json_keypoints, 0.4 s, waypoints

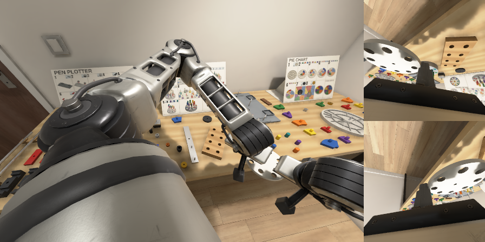R 447 35 904, 54 15 -83, -27 96 -1, 0. L 407 169 904, 53 16 -83, -28 96 1, 0. Base. Head 58 42. Camera 84 71 1272, 39 63 -67, 85 -53 0
{"right": {"points": [382.0, 17.7, 1003.7, 449.5, 25.6, 904.3, 444.1, 44.8, 904.2]}, "left": {"points": [342.6, 149.4, 1003.7, 403.9, 178.6, 904.3, 409.5, 159.4, 904.1]}, "base": [0.0, 0.0, 0.000], "head": [1.014, 0.732]}

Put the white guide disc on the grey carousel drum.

{"right": {"points": [381.0, 19.0, 1004.3, 448.4, 27.8, 904.8, 442.8, 47.4, 904.8]}, "left": {"points": [343.0, 148.3, 1004.3, 404.7, 176.7, 904.9, 410.4, 157.1, 904.9]}, "base": [8.9, 0.0, 0.011], "head": [1.013, 0.732]}
